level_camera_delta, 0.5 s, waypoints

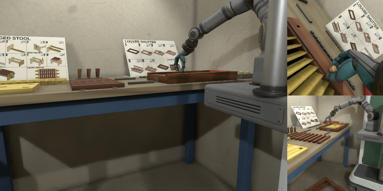R 212 36 1120, 0 100 1, -54 -1 84, 31, tips 13 18 104, 18 61 105, 3 61 105. Base. Camera 893, 0 17 99, 100 2 0

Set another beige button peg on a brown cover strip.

R516465499500500500499t500500500i500500500m500500500 B500500500
